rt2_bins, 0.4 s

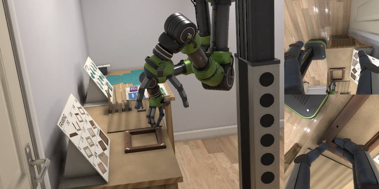R 345 -150 845, 15 15 -98, 69 69 21, 16, tips 0 -17 145, 12 16 147, -12 15 147. L 358 496 1157, 2 2 -100, 99 -14 2, 126, tips 0 75 145, 12 -74 147, -12 -74 147. Base. Camera 446 1558 1502, -3 -96 -28, -99 6 -11

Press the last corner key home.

0 129 128 126 128 128 128 222 128 128 128 128 128 128 128 128 128 128 128 128 128 128 128 0 128 128 128 128 128 128 128 128 128 128 128 128
